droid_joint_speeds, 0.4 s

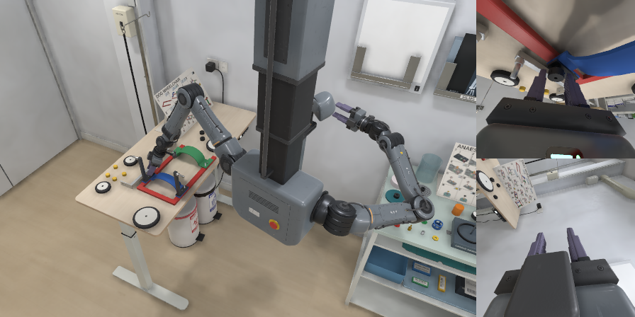R joints 75 40 -52 106 -28 22 -1, 512 28 1335, 9 99 6, 2 -6 100, 44. L joints -9 132 -87 108 -16 5 -132, -53 762 939, -37 33 -87, -67 -75 0, 37. Torso joints 386. Base. Camera -818 -484 2228, 58 48 -66, 63 -77 -1

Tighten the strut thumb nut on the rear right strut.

[0.00, 0.00, 0.00, 0.00, 0.00, 0.00, 0.00, 0.53, 0.01, -0.32, 0.29, -0.71, -0.77, 1.12, 1.21, 0.60, 0.000, 0.000, 0.000, 0.000]
